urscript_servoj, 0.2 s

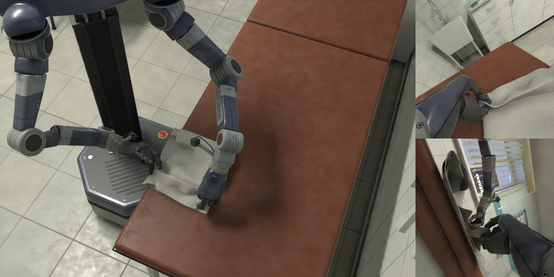R joints 29 40 -145 79 98 81 -75, 394 36 728, 90 23 -38, 17 60 78, 0, tips 21 57 118, 21 74 125, 5 40 122, -13 53 121, -28 103 103. L joints 44 47 -70 70 67 -60 -29, 558 158 732, -10 -10 -99, -73 68 0, 4, tips 10 -38 122, 21 -48 125, 4 -66 125, -13 -47 121, -27 -49 109. Torso joints 511. Camera 1214 -85 2073, -53 21 -82, 36 93 0
servoj([0.5070, 0.6960, -2.5342, 1.3771, 1.7045, 1.4171, -1.3143]) # right
rq_move(255) # right
set_thumb([0.021, 0.057, 0.118]) # right
set_index([0.021, 0.074, 0.125]) # right
set_middle([0.005, 0.040, 0.122]) # right
set_ring([-0.013, 0.053, 0.121]) # right
set_little([-0.028, 0.103, 0.103]) # right
servoj([0.7667, 0.8170, -1.2182, 1.2210, 1.1726, -1.0499, -0.5030]) # left
rq_move(244) # left
set_thumb([0.010, -0.038, 0.122]) # left
set_index([0.021, -0.048, 0.125]) # left
set_middle([0.004, -0.066, 0.125]) # left
set_ring([-0.013, -0.047, 0.121]) # left
set_little([-0.027, -0.049, 0.109]) # left
set_torso([0.511])

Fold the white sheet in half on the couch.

servoj([0.5060, 0.6949, -2.5330, 1.3624, 1.7035, 1.4129, -1.3017]) # right
set_thumb([0.016, 0.056, 0.119]) # right
set_index([0.021, 0.070, 0.125]) # right
set_middle([0.005, 0.042, 0.123]) # right
servoj([0.7488, 0.8109, -1.2144, 1.1917, 1.1743, -1.0316, -0.5188]) # left
rq_move(254) # left
set_thumb([0.016, -0.048, 0.119]) # left
set_index([0.020, -0.038, 0.121]) # left
set_middle([0.004, -0.064, 0.124]) # left
set_ring([-0.013, -0.048, 0.122]) # left
set_little([-0.028, -0.050, 0.109]) # left
